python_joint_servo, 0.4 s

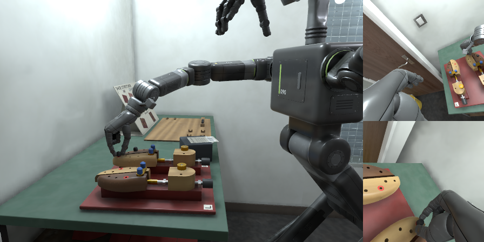R joints 90 8 -104 51 76 -45 37, 677 -11 86, 1 1 -100, 95 30 2, 3, tips 15 34 125, 16 60 126, 7 44 65, -10 42 58, -22 41 53. L joints 135 56 -81 117 98 -104 67, 358 225 445, 0 0 -100, -100 -10 0, 96, tips 15 12 123, 21 -106 124, 4 -106 125, -13 -107 122, -28 -104 102. Torso joints 298. Base. Camera 589 769 361, -15 -96 -22, -99 16 0
right.servo_j([1.572, 0.136, -1.810, 0.896, 1.319, -0.779, 0.643])
right.gripper.move(0.003)
right.move_thumb(0.015, 0.034, 0.125)
right.move_index(0.016, 0.060, 0.126)
right.move_middle(0.007, 0.044, 0.065)
right.move_ring(-0.010, 0.042, 0.058)
right.move_little(-0.022, 0.041, 0.053)
left.servo_j([2.364, 0.969, -1.411, 2.036, 1.718, -1.819, 1.165])
left.gripper.move(0.096)
left.move_thumb(0.015, 0.012, 0.123)
left.move_index(0.021, -0.106, 0.124)
left.move_middle(0.004, -0.106, 0.125)
left.move_ring(-0.013, -0.107, 0.122)
left.move_little(-0.028, -0.104, 0.102)
torso.move(0.298)
base.move(0.000, 0.000, 0.000)

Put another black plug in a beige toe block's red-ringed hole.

right.servo_j([1.571, 0.136, -1.810, 0.896, 1.318, -0.778, 0.644])
right.gripper.move(0.005)
right.move_thumb(0.015, 0.032, 0.125)
right.move_index(0.016, 0.061, 0.126)
right.move_ring(-0.011, 0.042, 0.058)
right.move_little(-0.021, 0.041, 0.053)
